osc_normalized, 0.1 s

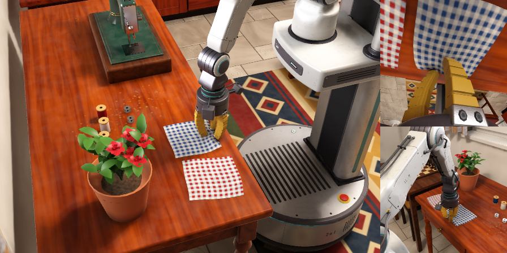R 471 196 767, 1 0 -100, 47 -88 0, 24. Camera 805 1067 1631, -22 -71 -67, -95 31 -2

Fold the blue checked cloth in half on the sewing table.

[-0.001, 0.000, -0.005, 0.000, 0.000, 0.000, 0.57]
